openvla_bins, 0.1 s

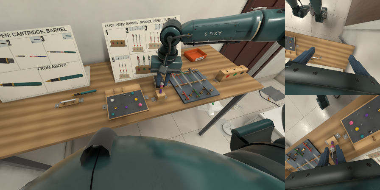R 87 -55 513, 0 63 78, -100 -4 3, 22. L -428 49 206, 0 63 77, -96 21 -18, 110. Base. Head -16 51. Camera 477, 0 -63 -77

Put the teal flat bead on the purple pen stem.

128 123 122 128 128 128 65 128 128 128 128 128 128 255 128 128 128 128 128
